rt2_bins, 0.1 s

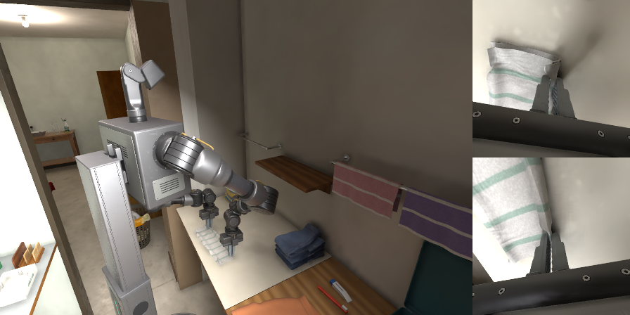R 344 -132 16, -7 3 -100, 95 -31 -8, 5. L 413 135 16, -8 3 -100, 98 -19 -8, 8. Base. Camera -293 -867 874, 66 68 -33, 71 -71 -5

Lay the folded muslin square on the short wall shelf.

0 130 127 133 127 124 131 242 129 128 133 127 124 128 245 128 128 128
